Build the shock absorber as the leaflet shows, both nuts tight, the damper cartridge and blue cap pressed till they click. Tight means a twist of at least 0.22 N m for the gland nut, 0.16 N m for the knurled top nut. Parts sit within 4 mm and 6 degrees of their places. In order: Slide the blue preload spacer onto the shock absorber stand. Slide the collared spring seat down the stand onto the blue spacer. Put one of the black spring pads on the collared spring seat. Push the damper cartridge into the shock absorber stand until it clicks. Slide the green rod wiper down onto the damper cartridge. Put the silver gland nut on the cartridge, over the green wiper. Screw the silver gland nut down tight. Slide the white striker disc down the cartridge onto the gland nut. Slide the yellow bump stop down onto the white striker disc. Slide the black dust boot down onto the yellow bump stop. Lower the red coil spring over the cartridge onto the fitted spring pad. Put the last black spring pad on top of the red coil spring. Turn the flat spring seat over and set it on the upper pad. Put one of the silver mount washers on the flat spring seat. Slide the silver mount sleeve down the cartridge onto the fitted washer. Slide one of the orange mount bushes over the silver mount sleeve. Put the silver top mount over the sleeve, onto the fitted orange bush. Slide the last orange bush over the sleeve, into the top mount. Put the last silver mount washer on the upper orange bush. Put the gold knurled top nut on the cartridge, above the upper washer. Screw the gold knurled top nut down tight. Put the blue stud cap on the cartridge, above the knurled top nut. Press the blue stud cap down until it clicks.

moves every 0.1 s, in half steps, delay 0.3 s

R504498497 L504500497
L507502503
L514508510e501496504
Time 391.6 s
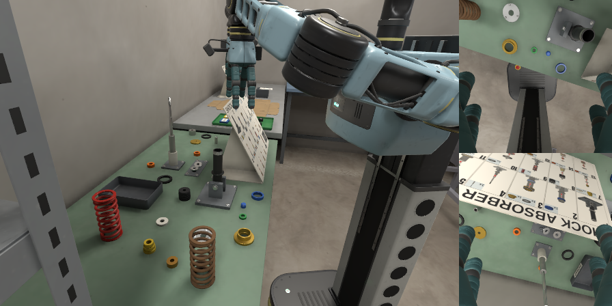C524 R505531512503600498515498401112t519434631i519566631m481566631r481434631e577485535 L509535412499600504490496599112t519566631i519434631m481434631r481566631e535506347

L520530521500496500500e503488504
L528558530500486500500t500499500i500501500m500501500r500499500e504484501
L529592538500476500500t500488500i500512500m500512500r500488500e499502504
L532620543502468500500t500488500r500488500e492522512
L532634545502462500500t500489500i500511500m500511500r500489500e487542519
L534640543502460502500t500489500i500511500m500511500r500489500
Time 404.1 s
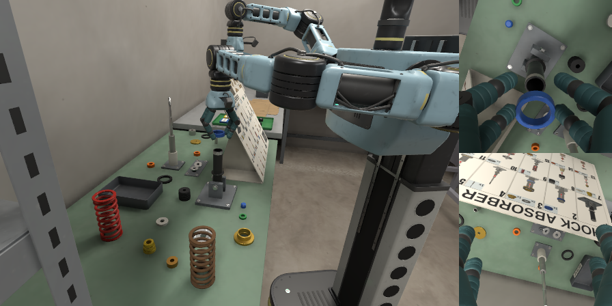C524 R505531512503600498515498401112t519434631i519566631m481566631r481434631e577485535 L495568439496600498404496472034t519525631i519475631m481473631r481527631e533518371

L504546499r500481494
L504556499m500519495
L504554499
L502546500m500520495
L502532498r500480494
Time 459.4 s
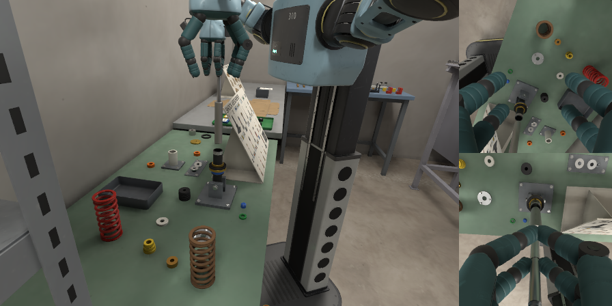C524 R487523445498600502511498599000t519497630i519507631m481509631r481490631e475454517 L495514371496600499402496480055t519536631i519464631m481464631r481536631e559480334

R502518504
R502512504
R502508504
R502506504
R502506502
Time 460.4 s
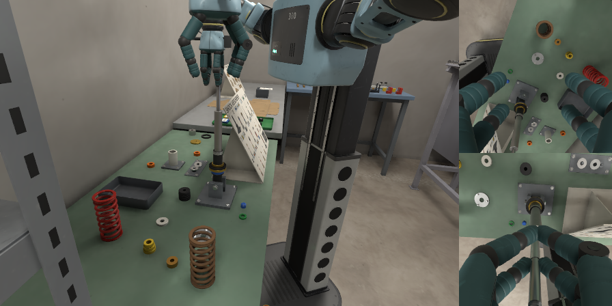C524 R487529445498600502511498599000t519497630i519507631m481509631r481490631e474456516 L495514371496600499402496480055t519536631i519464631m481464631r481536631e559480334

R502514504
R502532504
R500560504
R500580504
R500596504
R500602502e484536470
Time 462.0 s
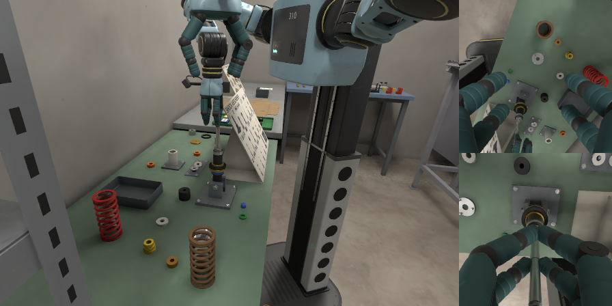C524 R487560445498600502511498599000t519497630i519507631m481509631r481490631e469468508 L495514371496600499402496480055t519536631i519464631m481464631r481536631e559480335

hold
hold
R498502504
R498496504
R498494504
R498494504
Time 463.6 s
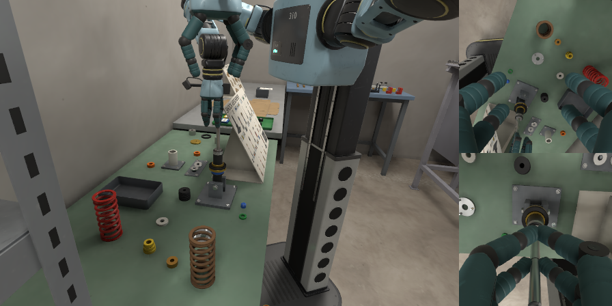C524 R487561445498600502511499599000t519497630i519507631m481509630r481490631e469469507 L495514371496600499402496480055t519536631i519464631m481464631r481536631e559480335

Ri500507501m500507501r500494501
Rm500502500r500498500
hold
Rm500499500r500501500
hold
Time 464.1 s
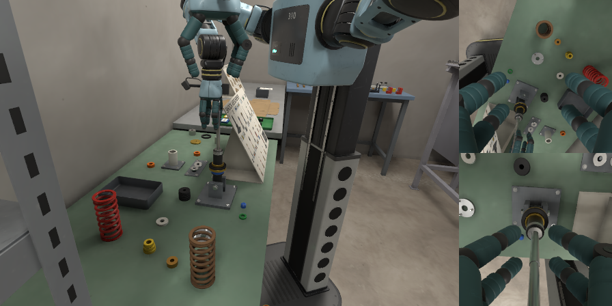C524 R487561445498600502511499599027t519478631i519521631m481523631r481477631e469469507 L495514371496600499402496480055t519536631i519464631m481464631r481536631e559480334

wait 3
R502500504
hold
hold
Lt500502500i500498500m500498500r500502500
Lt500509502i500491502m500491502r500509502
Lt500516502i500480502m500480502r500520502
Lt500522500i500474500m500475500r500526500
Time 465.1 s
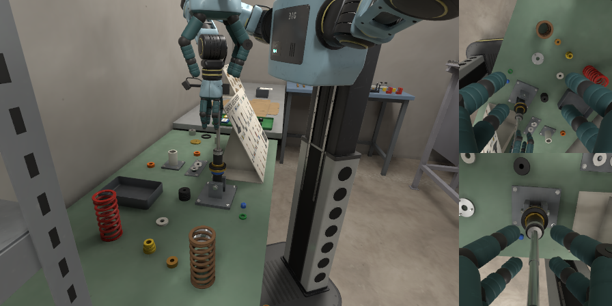C524 R487561445498600502511499599028t519478631i519522631m481522631r481478631e469469507 L495514371496600499402496480055t519536631i519464631m481464631r481536631e559480334

Lt500521498i500478498m500478498r500522498
hold
hold
hold
hold
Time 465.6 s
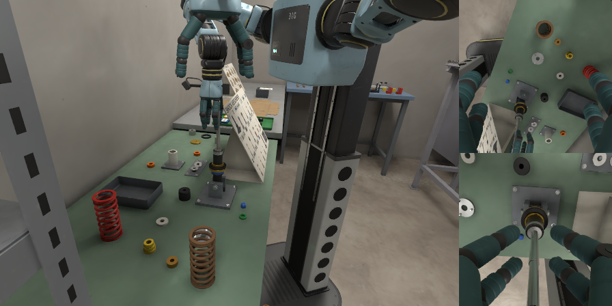C524 R487561445498600502511499599028t519478631i519522631m481522631r481478631e469469507 L495514371496600499402496480109t519562632i519438632m481438632r481562632e559480334

R484498508 L508504512
R466494516 L512514522
R440486528 L516540534500502500500
R422478542 L518566544500504500500t500494500i500506500m500506500r500494500
R412462560 L522594548500506500500t500488500i500512500m500512500r500488500
R412448578 L526614552500508500500t500488500i500511500r500488500
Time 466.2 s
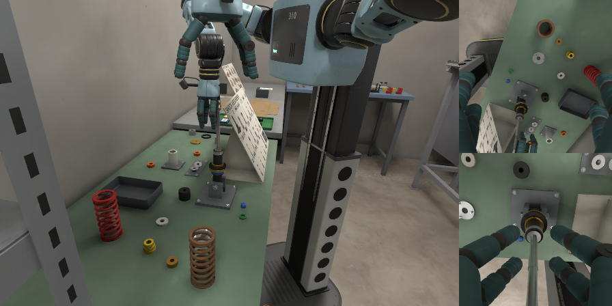C524 R484561446498600502511498599028t519478631i519522631m481522631r481478631e469469509 L496515372496600499402496480112t519566631i519434631m481434631r481566631e559480334

R422434594e526478610 L530624550502508500500t500488500i500511500m500510500r500489500
R436424606 L532628550502510500500t500488498i500511499m500510499r500489500
R449416614 L532630548502510500500t500488492i500511497m500510499r500488495
R461414616 L532632550502510500500t500485485i500511490m500510493r500489490
R465416618 L532634550502510502500t500485484i500516484m500513487r500483483e484536504
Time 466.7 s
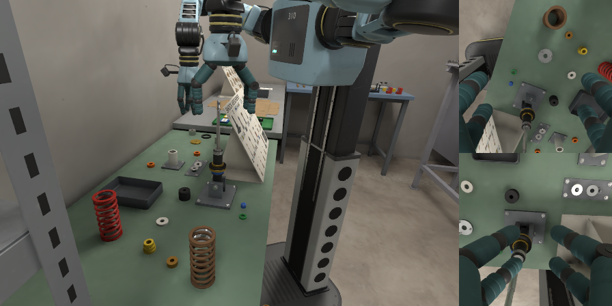C524 R467552459498600501511499599028t519478631i519522631m481522631r481478631e470467526 L500535381496600499401496484086t519550631i519448632m481447632r481552631e560485334

R469422618 L532636550502510502500t500488488i500515484m500516483r500485485
R469436614 L532638550500510502500t500492492i500512487m500513485r500489488
R472450606 L530638550500510502500t500498497i500508492m500509490r500493493
R472466590 L528638550500510502500t500499498i500502497m500503496r500498497
R474478570 L526636548502510502500i500502498m500502497r500498498
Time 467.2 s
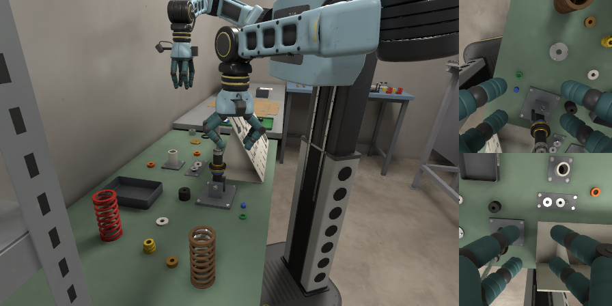C524 R458535484498600500511500599028t519478631i519522631m481522631r481478631e483467554 L506565392496600500400496492039t519526611i519471614m481470616r481528614e557495335

R482488544 L526638548502510502500i500501499m500501499r500499499
L526638546502510502500t500496498i500506497m500506497r500494497e456566534
L526636544502510502500t500498499i500502499m500502499r500498499
R500498502 L524632540502510502500t500501500i500499500m500500499r500501500
L522622536500510502500t500502501
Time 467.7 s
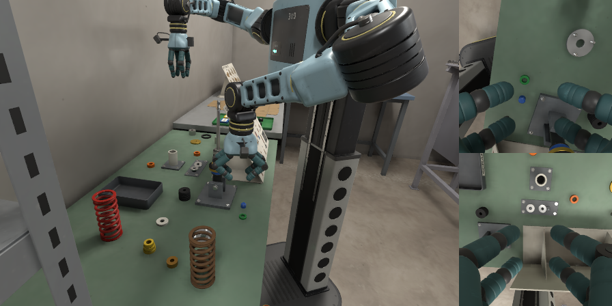C524 R453530497498600501511500599028t519478631i519522631m481522631r481478631e489471563 L510589400496600500400496498034t519525609i519475610m481474610r481525610e550505338

L520612530500508502500m500499500
L516592524500506502500
L512572518500504502500
L506544510
L504522504500502502500
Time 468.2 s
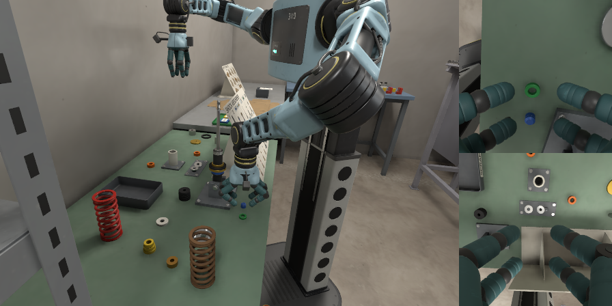C524 R453530497498600502511499599028t519478631i519522631m481522631r481478631e490471563 L515616408496600501400496504033t519525609i519475609m481475609r481525609e542520347

hold
L502502500
hold
hold
hold
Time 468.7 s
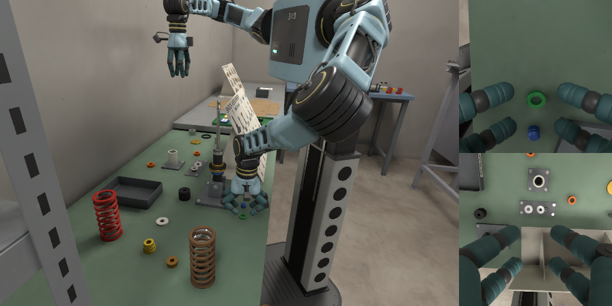C524 R453530497498600502511499599028t519478631i519522631m481522631r481478631e490471563 L516621410496600501400495506033t519525609i519475609m481475609r481525609e542524349

hold
R502498498
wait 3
L500514502
L500528502
L500540504e488516520
Re496504498 L502546504
L502540502500500500500
L502532500
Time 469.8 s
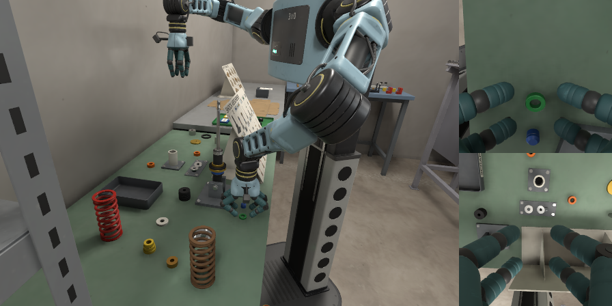C524 R453530497498600502511499599028t519478631i519522631m481522631r481478631e489471563 L516624410496600501400496506033t519525609i519475609m481475609r481525609e542525350

L502520500
hold
hold
hold
hold
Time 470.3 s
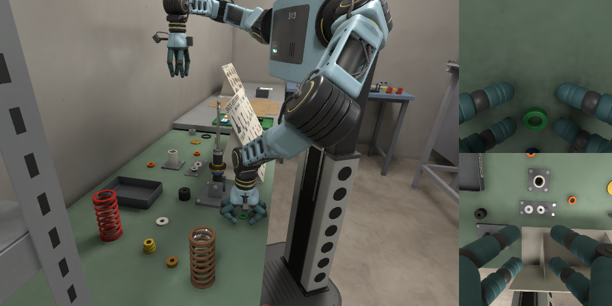C524 R453530497498600502511499599028t519478631i519522631m481522631r481478631e489472563 L516631410496600501400496506033t519525609i519475609m481475609r481525609e540528353

Lt500495500i500505500m500505500r500495500
hold
Lt500495500i500505500m500505500r500495500
Lt500495500i500505500m500505500r500495500
Lt500495500i500505500m500505500r500495500
Lt500495500i500505500m500505500r500495500
Lt500495500i500505500m500500499r500500499
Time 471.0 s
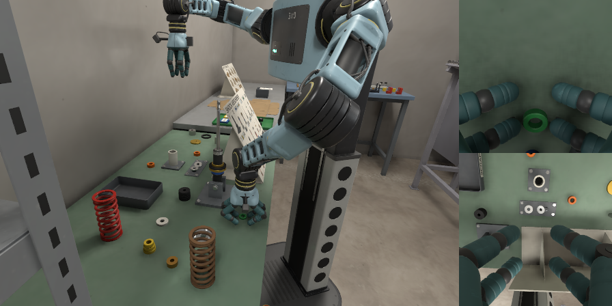C524 R453530497498600502511499599028t519478631i519522631m481522631r481478631e489472563 L516631410496600501400496506024t519520609i519480609m481480609r481520609e540528354

Lt500495500i500505500m500499500
Lt500498499m500501499r500499499
Li500502498m500505498r500495498
Lt500499498i500502497m500506497r500494497
Lt500498499i500502498m500506498r500494498
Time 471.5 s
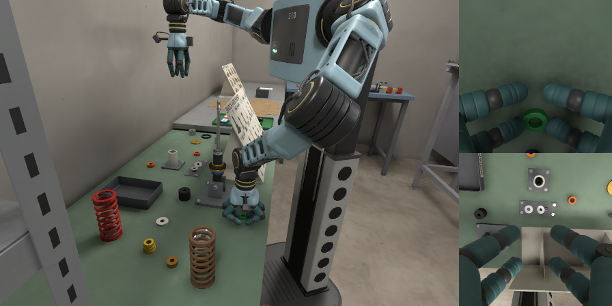C524 R453530497498600502511499599028t519478631i519522631m481522631r481478631e489472563 L516631410496600501400496506009t519512609i519487609m481482609r481518609e540528354

Lm500505498
Lr500495498
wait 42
L502500500
L502498500
L502494500
L502490498
L502486500
L502484500i500501499m500505497
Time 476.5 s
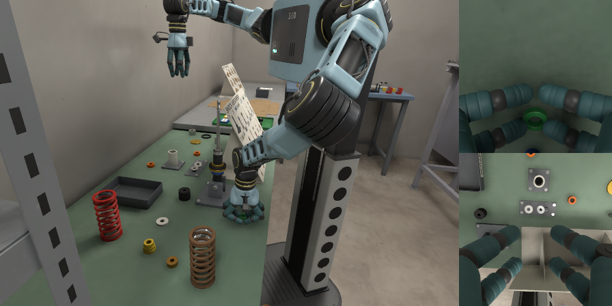C524 R453530497498600502511499599028t519478631i519522631m481522631r481478631e489472563 L516631411496600501400496506003t519509608i519490607m481485609r481515609e540528353

L502480500t500499499i500502499r500495497
L500480500m500506497r500494497
L500480500t500499499i500502499m500507496r500493496
L500482500t500499499i500502498
L502486500t500499499i500502498m500508495r500492495
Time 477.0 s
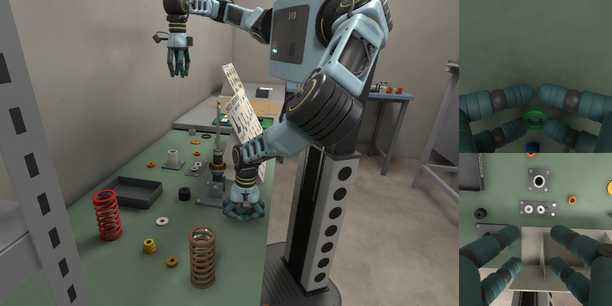C524 R453530497498600502511499599028t519478631i519522631m481522631r481478631e489472563 L516628411496600501400496506002t519509607i519491606m481485609r481514609e540527352

L502490500t500499499i500502498m500509494
L502492500t500499499i500502499r500491494
Lt500498499i500503499m500510493
Li500503499m500511493r500490493
Lt500498499i500503498m500511492r500489493
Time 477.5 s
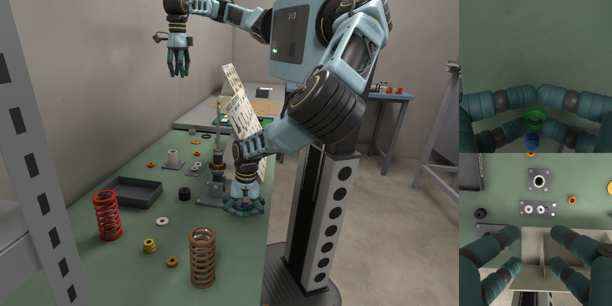C524 R453530497498600502511499599028t519478631i519522631m481522631r481478631e489472563 L515625411496600501400496506000t519508606i519494604m481485609r481514609e541525351

Lm500512492r500489492
hold
Lm500511493r500489493
L502498500i500502499r500490493
L502492500t500499499
L502484500m500510493
L502476500
L502466500
L502458500500502500500
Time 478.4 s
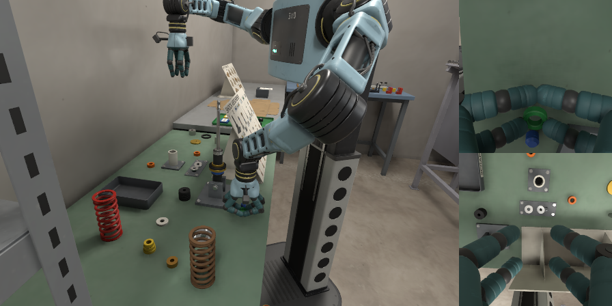C524 R453530497498600502511499599028t519478631i519522631m481522631r481478631e489472563 L515624411496600501400496506000t519507606i519495605m481485609r481514609e541525351

L500450500500504500500
L498442502500508500500
L496434504500510498500e492466484
L496424506500512498500e490462484
L498414508500514498500e492460484
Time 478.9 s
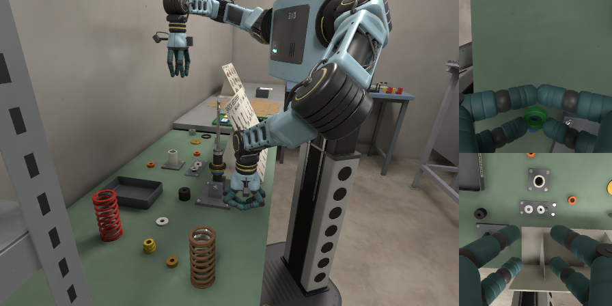C524 R453530497498600502511499599028t519478631i519522631m481522631r481478631e489472563 L515617411496600502400496507000t519507606i519495605m481485609r481514609e541522349

L498406508500514500500e494456484
L496398512500516500500
L492390516500518500500
L488382520500520500500
L486374524500522498500
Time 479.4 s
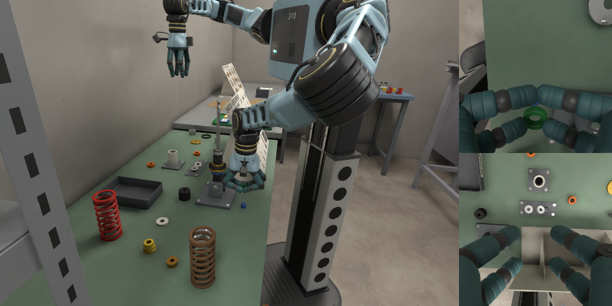C524 R453530497498600502511499599028t519478631i519522631m481522631r481478631e489472563 L514600412496600502401496515000t519507606i519495605m481485609r481514609e540513345

L484372528500522498500
L482370530500522498500e462446510
L476374534500522500500t500497499i500503498m500510494r500491495e456444516
L472378538500520500500i500503499m500504499r500497500e450444524
L468388542500520500500t500503503i500496504m500495505r500505505
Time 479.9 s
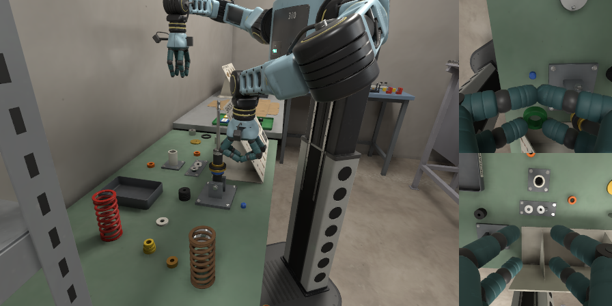C524 R453530497498600502511499599028t519478631i519522631m481522631r481478631e489472563 L512579415496600503404495527000t519507606i519495605m481488608r481512607e538505344

L466398544500518498500t500503503i500496504m500497505r500504505
L466412546500518498500
L466424546500516498500r500501502
L466434546500514500500i500499501
L466442544500512500500
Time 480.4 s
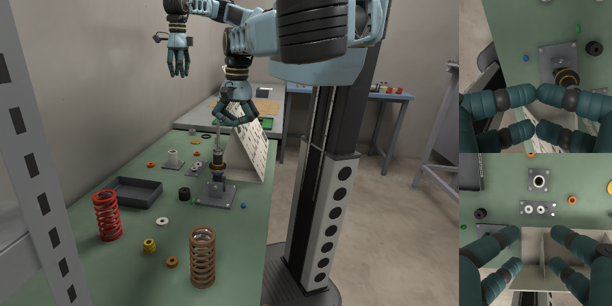C524 R453530497498600502511499599028t519478631i519522631m481522631r481478631e489472563 L506556422496600503408495540000t519509608i519492607m481491607r481509607e528495348

L468452542502512500500
L470460540502510500500
L474472538502508500500
L478484534500508502500
L482496528500506502500
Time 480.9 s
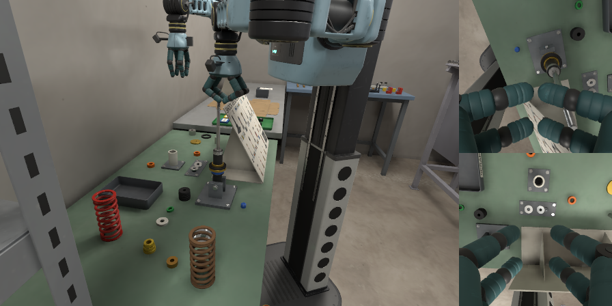C524 R453530497498600502511499599028t519478631i519522631m481522631r481478631e489472563 L499543431497600503413496549003t519510609i519491609m481491609r481510609e519490356

R504498498 L484508524500506502500
L486514520
L492516516500504500500
L496512510
L500508504
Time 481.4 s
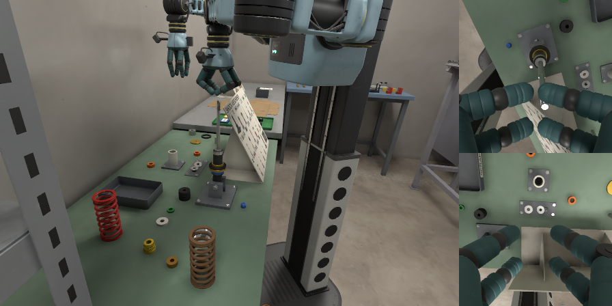C524 R453530497498600502511499599028t519478631i519522631m481522631r481478631e489472563 L494540437498600503415496553003t519510609i519491609m481491609r481510609e514488363

hold
hold
hold
L498500500
L496500502502502502500
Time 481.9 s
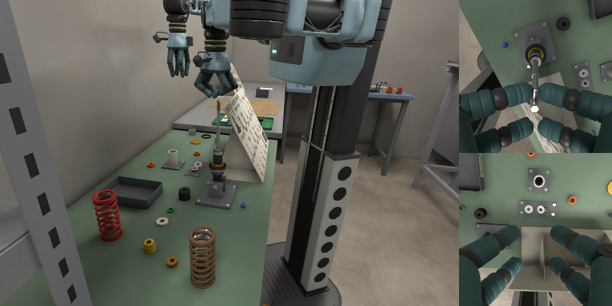C524 R453530497498600502511499599028t519478631i519522631m481522631r481478631e489472563 L493543440498600503416497554003t519510609i519491609m481491609r481510609e513489365

L496504502
L498508500
L500510498500500500500
L502510498
L504508498
L504508500
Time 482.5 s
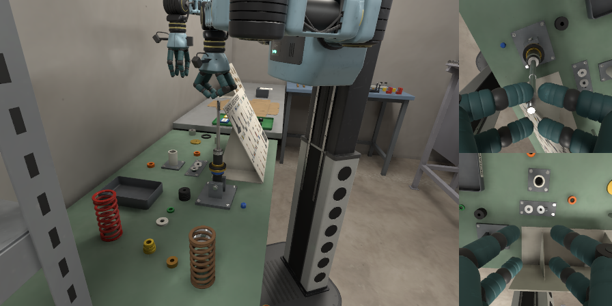C524 R453530497498600502511499599028t519478631i519522631m481522631r481478631e489472563 L492543440497600504417496555003t519510609i519491609m481491609r481510609e512490365

L504506500
hold
hold
hold
L502512498504500498500
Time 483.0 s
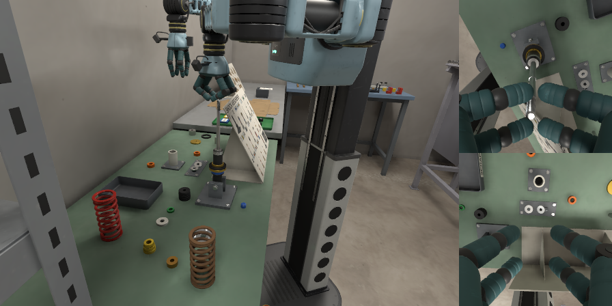C524 R453530497498600502511499599028t519478631i519522631m481522631r481478631e489472563 L492545440498600503417496555003t519510609i519491609m481491609r481510609e512491365

L502522498508500496500
L502532498510500494500
R502500498 L500538498512500494500m500499502
L498544498514500492500m500497505
L494550500514498490500
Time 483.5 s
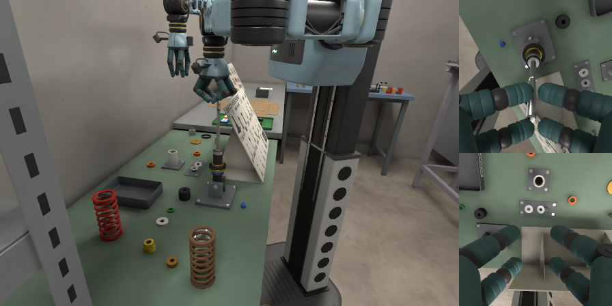C524 R453530497498600501511499599028t519478631i519522631m481522631r481478631e489472563 L492547440499600506417496555003t519510609i519491609m481492606r481510609e513491365

L494556500514498490500m500496509r500499500
L492564500514498490500m500494511
L492502500500500498500t500501500i500499500m500491513
Lm500487515
L488500502m500485517r500495498
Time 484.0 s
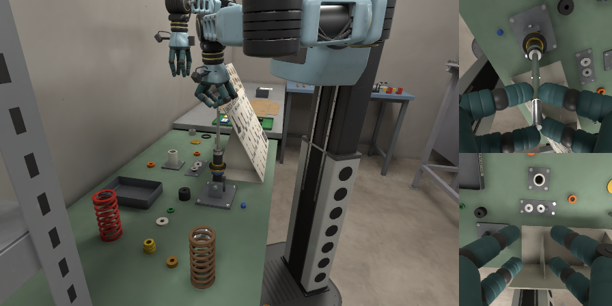C524 R454530497497600502511499599028t519478631i519522631m481522631r481478631e489472562 L494549440504598517417493555003t519510609i519491609m481497598r481512610e516496361

Lm500485517r500496498
Lm500485518r500499499
L500510498m500484518
L500510498r500501500
L500510498
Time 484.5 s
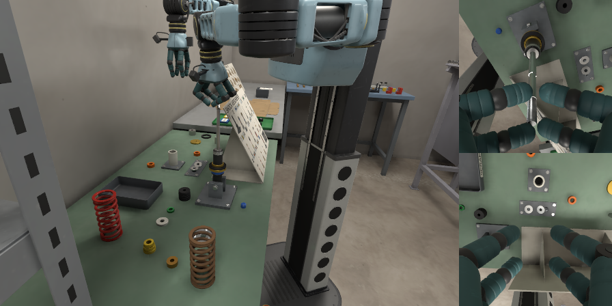C524 R453530497498600501511499599028t519478631i519522631m481522631r481478631e489472563 L492548440504599517417494555005t519510609i519490609m481492604r481509609e516495361

L502510498
L502510498
L502510498498500502500m500484514
L504508498m500483513
L504508498
